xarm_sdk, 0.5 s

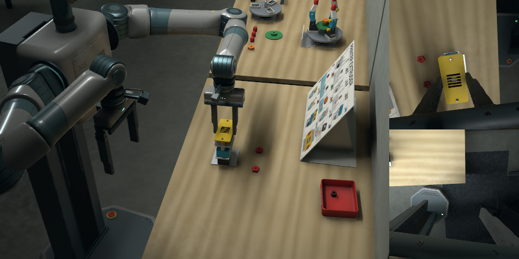R 396 -300 363, 0 0 -100, 0 -100 0, 128. L 515 153 131, 0 0 -100, -98 -19 0, 54. Base. Camera 1057 -1227 1333, -34 70 -63, 92 40 -5
right.set_servo_cartesian([395.6, -300.2, 362.8, 179.9, -0.2, -0.1])
right.set_gripper_position(850)
left.set_servo_cartesian([514.8, 153.3, 130.9, -179.8, -0.1, -79.3])
left.set_gripper_position(362)
base.move(0.0, 0.0, 0.0)

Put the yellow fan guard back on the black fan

right.set_servo_cartesian([395.8, -300.1, 362.8, 179.9, -0.1, -0.1])
left.set_servo_cartesian([515.2, 153.1, 123.5, -179.8, -0.1, -79.3])
left.set_gripper_position(284)
